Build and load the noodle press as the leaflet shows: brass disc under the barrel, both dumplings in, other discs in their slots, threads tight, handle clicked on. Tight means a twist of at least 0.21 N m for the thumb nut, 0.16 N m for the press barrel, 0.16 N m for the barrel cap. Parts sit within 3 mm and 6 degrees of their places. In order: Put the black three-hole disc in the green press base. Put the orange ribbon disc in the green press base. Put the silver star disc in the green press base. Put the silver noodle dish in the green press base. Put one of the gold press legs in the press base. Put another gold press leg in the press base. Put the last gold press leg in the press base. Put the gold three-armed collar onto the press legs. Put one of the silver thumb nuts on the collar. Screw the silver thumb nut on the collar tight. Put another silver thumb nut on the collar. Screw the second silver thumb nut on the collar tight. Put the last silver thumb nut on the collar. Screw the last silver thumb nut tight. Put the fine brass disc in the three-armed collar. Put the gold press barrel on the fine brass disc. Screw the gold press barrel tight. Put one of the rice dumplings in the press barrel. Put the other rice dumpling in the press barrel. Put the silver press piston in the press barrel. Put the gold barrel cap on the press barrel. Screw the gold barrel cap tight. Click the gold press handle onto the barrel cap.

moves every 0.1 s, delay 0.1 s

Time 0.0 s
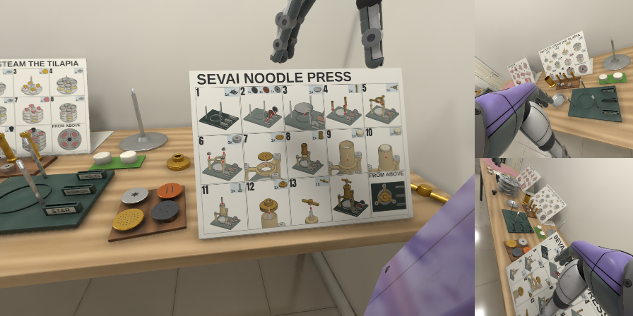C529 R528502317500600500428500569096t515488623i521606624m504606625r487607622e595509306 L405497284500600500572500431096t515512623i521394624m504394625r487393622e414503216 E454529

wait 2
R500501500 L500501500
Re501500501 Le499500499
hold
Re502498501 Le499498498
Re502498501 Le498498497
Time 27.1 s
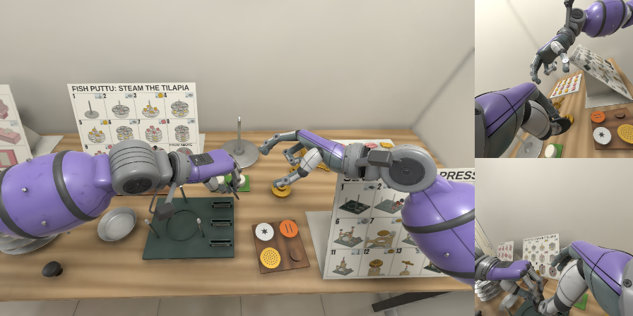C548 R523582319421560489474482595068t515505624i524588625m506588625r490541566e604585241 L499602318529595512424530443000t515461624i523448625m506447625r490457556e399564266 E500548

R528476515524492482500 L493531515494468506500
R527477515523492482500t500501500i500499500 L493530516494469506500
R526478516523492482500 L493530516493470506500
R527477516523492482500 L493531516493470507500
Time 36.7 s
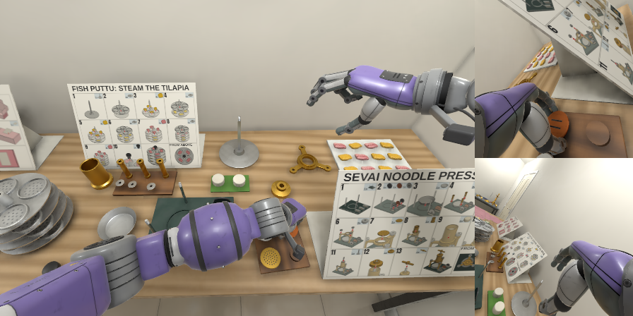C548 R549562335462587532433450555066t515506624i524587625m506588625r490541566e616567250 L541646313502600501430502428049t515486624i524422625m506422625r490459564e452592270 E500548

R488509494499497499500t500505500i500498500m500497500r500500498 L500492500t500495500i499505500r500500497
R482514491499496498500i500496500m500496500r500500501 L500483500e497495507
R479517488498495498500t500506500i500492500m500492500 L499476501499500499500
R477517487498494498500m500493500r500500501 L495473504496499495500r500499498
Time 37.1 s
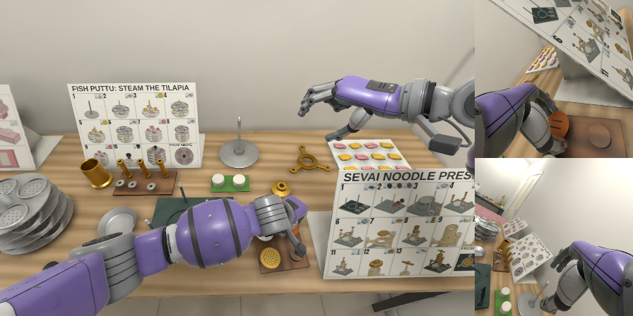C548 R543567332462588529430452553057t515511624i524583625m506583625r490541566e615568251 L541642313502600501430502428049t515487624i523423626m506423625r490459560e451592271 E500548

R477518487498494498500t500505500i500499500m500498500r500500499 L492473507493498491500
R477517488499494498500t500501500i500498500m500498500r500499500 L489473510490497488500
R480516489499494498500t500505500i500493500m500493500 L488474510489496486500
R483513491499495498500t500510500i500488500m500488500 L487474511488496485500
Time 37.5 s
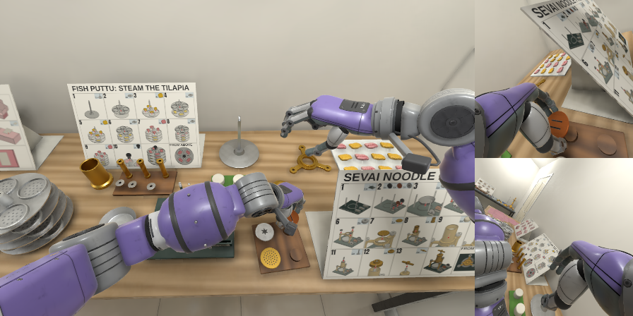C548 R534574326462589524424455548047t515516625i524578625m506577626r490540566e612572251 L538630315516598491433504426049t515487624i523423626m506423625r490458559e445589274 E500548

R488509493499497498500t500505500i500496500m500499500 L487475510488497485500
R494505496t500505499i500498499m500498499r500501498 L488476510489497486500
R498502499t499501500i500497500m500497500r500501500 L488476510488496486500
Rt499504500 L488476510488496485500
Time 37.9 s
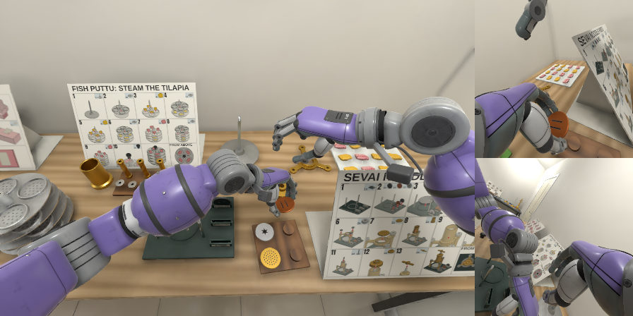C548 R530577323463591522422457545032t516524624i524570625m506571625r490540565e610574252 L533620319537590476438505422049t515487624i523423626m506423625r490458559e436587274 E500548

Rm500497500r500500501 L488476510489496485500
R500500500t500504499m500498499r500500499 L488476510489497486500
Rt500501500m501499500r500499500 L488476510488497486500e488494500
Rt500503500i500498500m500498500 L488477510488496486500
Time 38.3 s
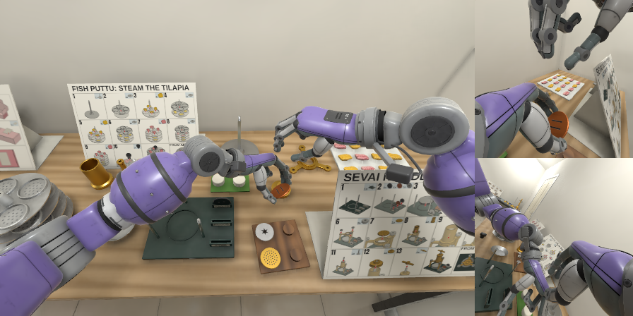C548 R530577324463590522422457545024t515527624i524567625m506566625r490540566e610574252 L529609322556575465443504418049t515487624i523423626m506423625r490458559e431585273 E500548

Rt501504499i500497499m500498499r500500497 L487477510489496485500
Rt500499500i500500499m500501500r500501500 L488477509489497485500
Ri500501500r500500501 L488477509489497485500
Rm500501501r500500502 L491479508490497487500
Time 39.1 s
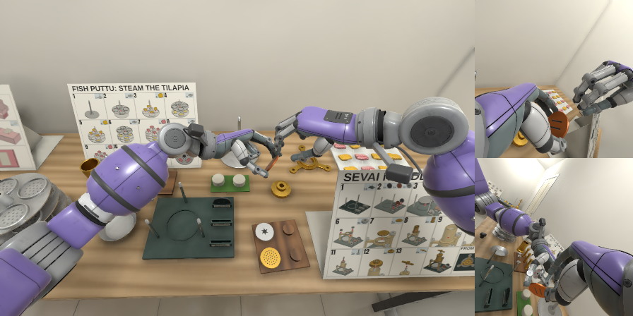C548 R530578324463590521422457545024t515527624i524566625m506566626r490540566e610574252 L522592329579542456451500413049t514487624i523423626m506423625r490458559e426585271 E500548

hold
R496508502t500502500i500499500m500498499
R492516504t501507499i500497500m500496499r500500498
R490521505t500501500i500499500m501500500r499500500
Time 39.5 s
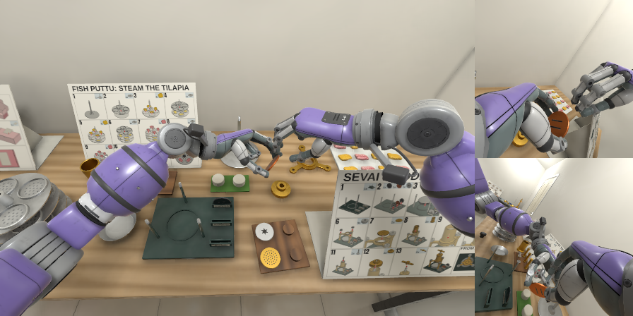C548 R529580324463591521422458545022t515528624i524565625m506565625r490540566e610574252 L522592329579542456451500413049t516487625i524423626m506423625r490458559e426585271 E500548

R492520505i500501500m500501500r500500501
R493518504r500500501
R494515503m500501500
R496509502
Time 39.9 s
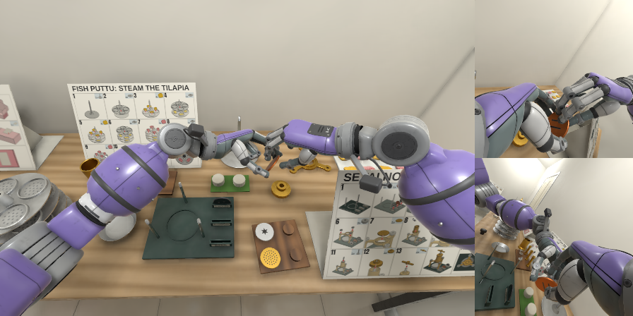C548 R525588326463590521422457545021t515529624i524566625m506565625r490540566e606578252 L522592328579542456451500413049t516487625i524423626m506423625r490458559e426585271 E500548

Lt500494499m500503499
hold
Rt500502500i500498500m500498500
Rt500504500i500495500m500496500
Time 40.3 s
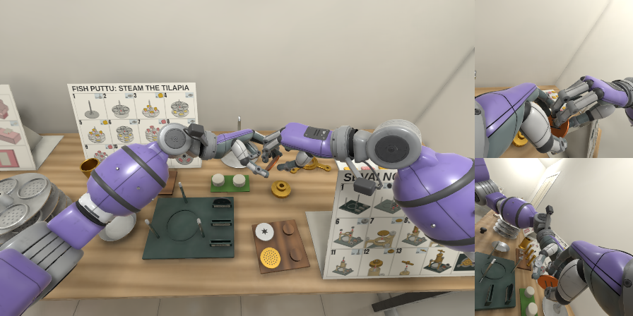C548 R525589326463590521422457545021t515529624i524565625m507565625r490540566e605579252 L522592328579542456451500413049t515487624i524423626m506423625r490458559e426585271 E500548

Rt500504500m500496500
Rt500504500i500495500m500496500
Rt500503500i500495500m500496500
Rt500503500i500495500m500495500
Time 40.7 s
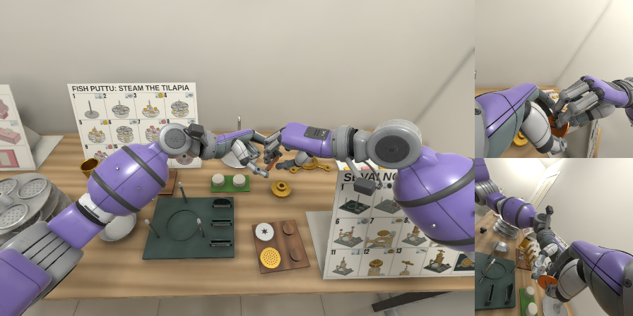C548 R525589326463590521422457545010t515534624i524559625m507560625r490540566e605579252 L522592328579542456451500413049t515487624i524423626m506423625r490458559e426585271 E500548

Rt500503500i500495500m500495500
Rt500504500i500495500m500495500
Rt500504500i500495500m500495500
Rt500504500i500499499m500495500
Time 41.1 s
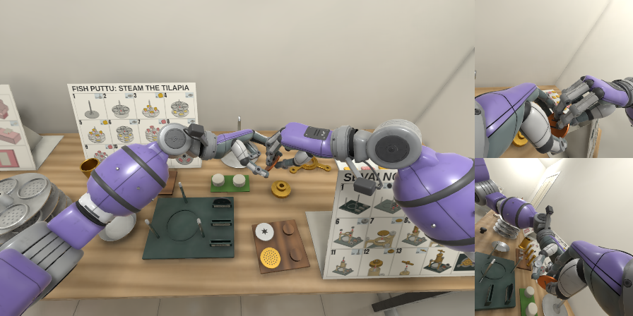C548 R525589326463590522422457545002t515537624i524554626m507554625r490540566e605579252 L522592328579542456451500413049t515487624i524423626m506423625r490458559e426585271 E500548

Rt500504499i499497499m499498499 L500499500
Rt501512496i498494498m499496497r500500497
Rt502518492i497490496m499493495
Rt502518492i497489495m499492495r500500497
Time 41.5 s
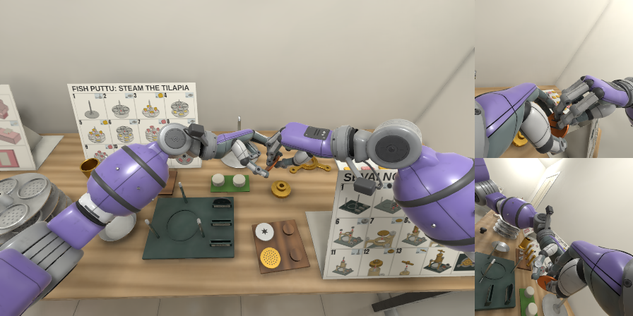C548 R525589326463590522422457545000t515539624i524553626m506553625r490540564e605579252 L522592328579542456451500413049t515487624i524423626m506423625r490458559e426585271 E500548

Rt502519492i497488495m499490495r500500497
Rt502518493
Rm500491496r500500497
Ri498489496r500501497
hold
Rt502519493r500501497
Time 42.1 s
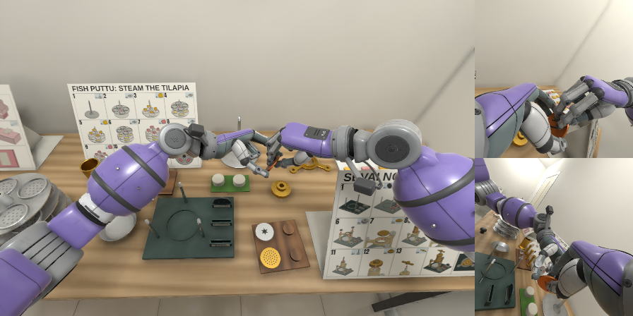C548 R525589326463590521422457545000t515539624i523553626m506553625r490541558e605579252 L522592328579542456451500413049t515487624i524423626m506423625r490458559e426585271 E500548

hold
hold
Rr500501499
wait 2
Lt501496500i500503499m500502499
Lt500499500i500501500m500501500
Lt500501500i500499500m500499500
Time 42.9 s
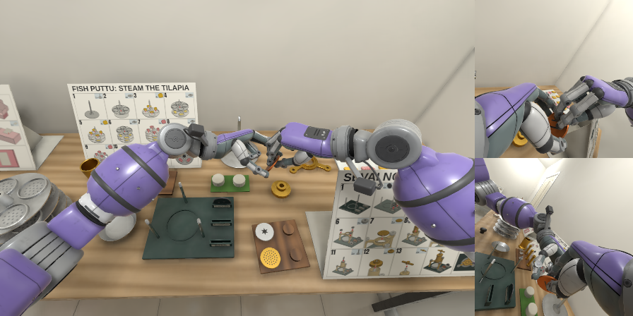C548 R525589326463590521422457545000t515539624i523553626m506553625r490543556e605579252 L522592328579542456451500413049t515487624i524423626m506422625r490458559e426585271 E500548

Lt500501500i500498500m500499500
Lt500502500i500498500m500498500
Lt500503500i500497500m500498500
Lt500506500i500493500m500494500r500500501
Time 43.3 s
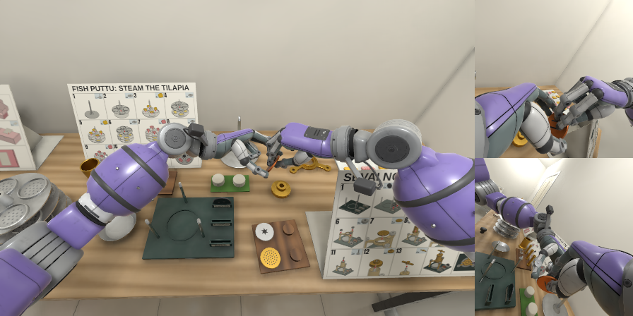C548 R525589326463591521422458545000t515539624i523552626m506553625r490543556e605579252 L522592328579542456451500413054t514489624i524420626m506420625r490458559e426585271 E500548

Lt500504500i500493500m500494500r500501504
Lt501501500r500501505
Li500499499r500501505
L499500500t500502500i500498499m500497500
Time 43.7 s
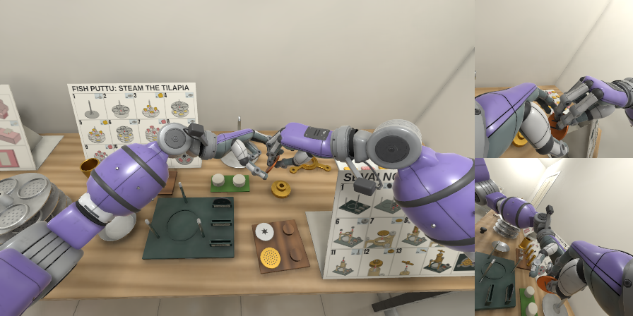C548 R525589326463591521422458545000t515539624i523552626m506553625r490543556e605579252 L522592328579542456451500413064t515493624i524414626m506414625r490459563e426585271 E500548

L496498502t500502500i500498500r500500502
R498500499499500500500 L490495505
R489500497498504499500 L480489511
R477500493497509497500 L471484516502499501500i500501500
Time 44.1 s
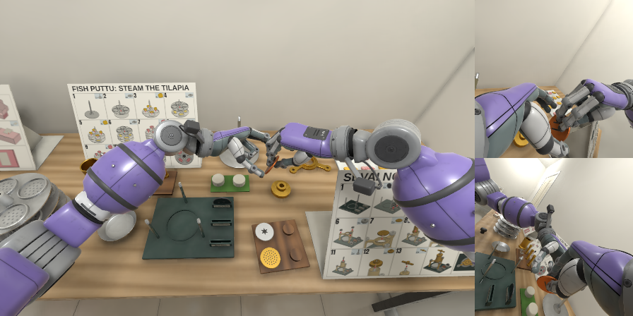C548 R524589326464591521422458546000t515539624i523552626m506553625r490543556e605579252 L519591330579542456451500413067t515494624i524412626m506412625r490459566e425584271 E500548

R463500489496515495500 L465474518510496504500
R454501486495520494500e453529515 L461466516519492507500t500499500i500499500
R452509486495523494500e439535512 L459461514523490509500i500501500m500501500
R455520487494525494500e434533505 L460462513524490509500i499500500m500500501
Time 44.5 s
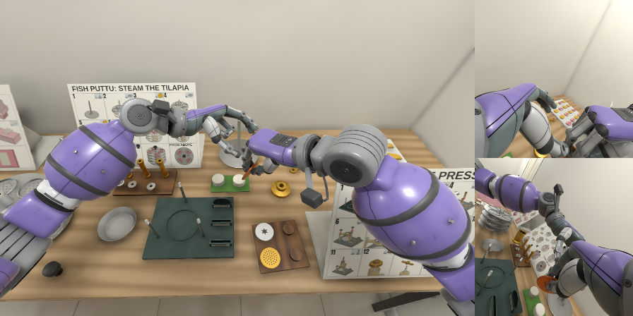C548 R509590322475594522432467565000t515539624i523552626m506553625r490543556e594587257 L505580337579554471458513410067t515494624i524412626m506412625r490459566e417578271 E500548

R463534490492527494500 L461461514524490509500t500495500i499503500m500502500r500500499
R473542493490528495500 L463462514524490509500t500499500i500502500r500501500
R481551495490528496500e456517482 L462462514524490509500t500496500i500502500m500503499
R486555496490526496500e470510488 L461462513525490510500t500501500m500501500
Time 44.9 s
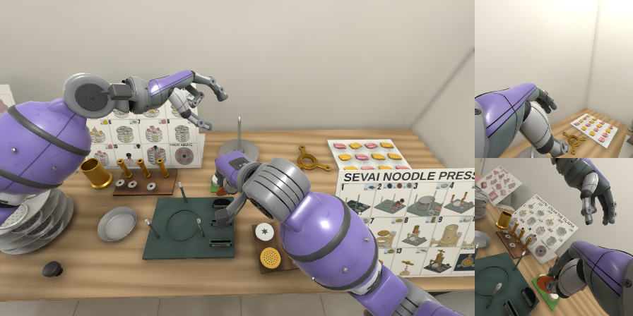C548 R496605318490598516461481590000t515539624i523552626m506553625r490543556e569599255 L488564344572569504467539414062t515491624i523414625m506414625r490460565e405570267 E500548

R490553497492523496500e478506492 L462463513524490509500
R493547498493520497500 L464465514523490509500t500501500
R494536498494515498500 L464465514524490509500m500501500
R496525498496510498500 L463464514524490509500t500499500
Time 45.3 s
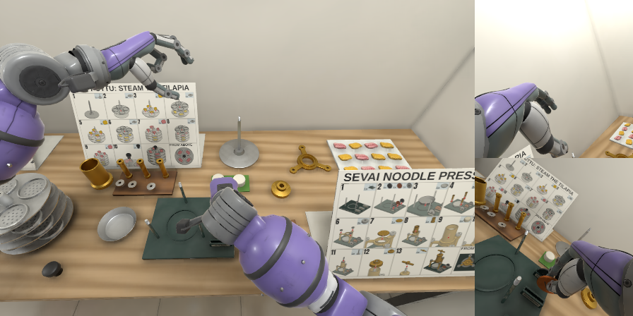C548 R492625316498600507491493599000t515539624i523552626m506553625r490543556e557602250 L471549351559571538472562427062t515492624i523415625m506414625r490460566e396564262 E500548

R498513499 L465467513522491508500i500501500
L470472512519492507500
R500500500500500500500 L476479510515493506500
R500500500 L483485507511495504500
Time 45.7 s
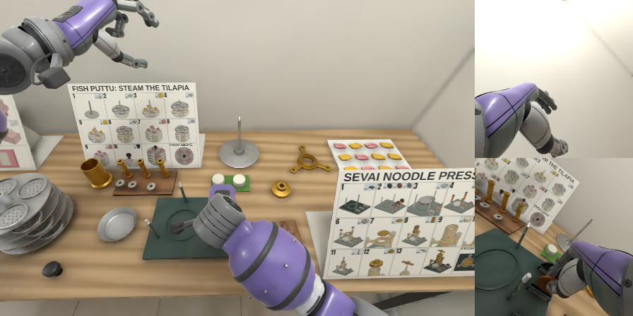C548 R491630316500600505497495600000t515539624i523552626m506553625r490543556e553603249 L456534358543560567472580447061t515491624i523415625m506415625r490460566e392559258 E500548

L491492503506498502500
hold
hold
hold
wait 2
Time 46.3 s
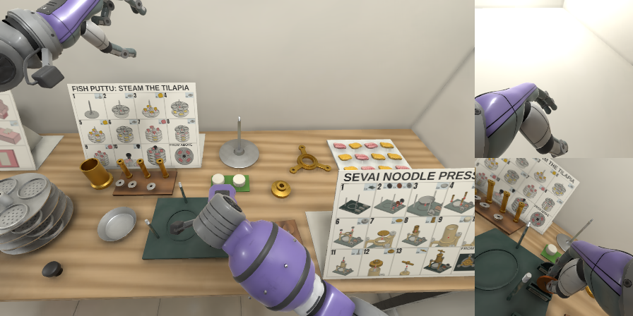C548 R491630316500600505497495600000t515539624i523552626m506553625r490543556e553603249 L453532359541558571471582450061t515491624i523415625m506415625r490460566e391559257 E500548

R500502501
R500504501
R500506501
R499506501500501500500
R499506501
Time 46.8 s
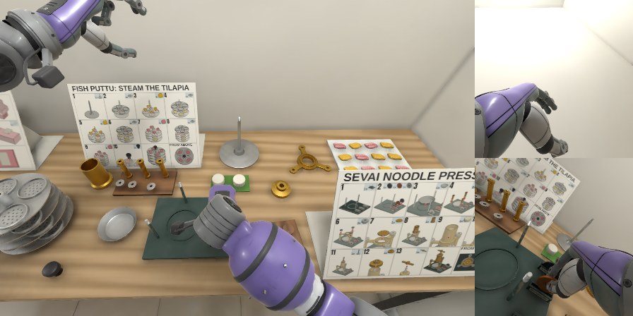C548 R491632316500600505497495600000t515539624i523552626m506553625r490543556e553603248 L453532359541558571471582450061t515491624i523415625m506415625r490460566e391559257 E500548

R499506501
R500506500
R500506500
R500506500
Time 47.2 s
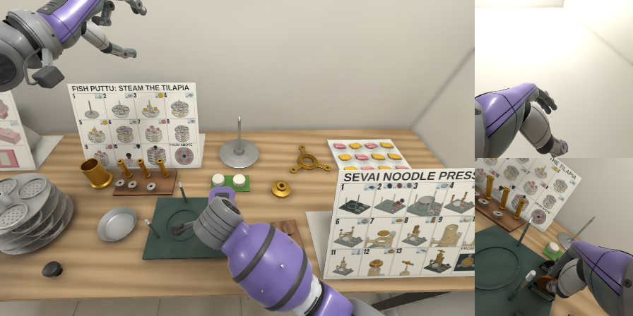C548 R491635316500600505498495600000t515539624i523552626m506553625r490543556e553603248 L453532359541558571471582450061t515491624i523415625m506415625r490460566e391559257 E500548

R500506500
R500506500
R500505500
R500505500
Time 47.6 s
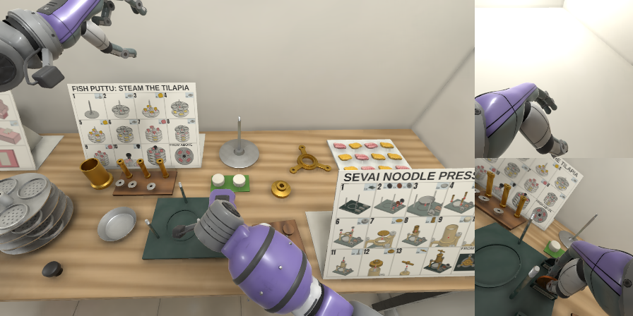C548 R491637316500600505498495600000t515539624i523552626m506553625r490543556e553603247 L453532359541558571471582450061t515491624i523415625m506415625r490460566e391559257 E500548

R500505499
hold
R500500500
hold
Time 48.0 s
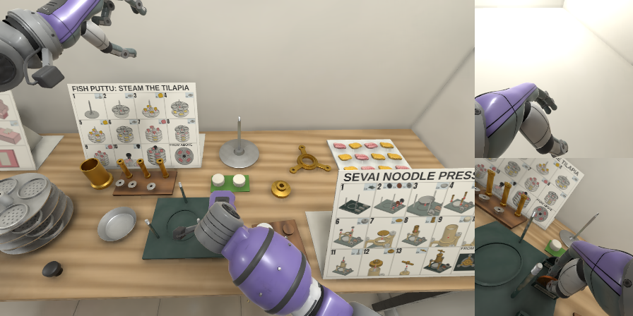C548 R491638316500600505498495600000t515539624i523552626m506553625r490543556e553604247 L453532359541558571471582450061t515491624i523415625m506415625r490460566e391559257 E500548

hold
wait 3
Rt501517493i498491496
Rt500508497i499496498m500496498
Rt500499500i500501500m500501500
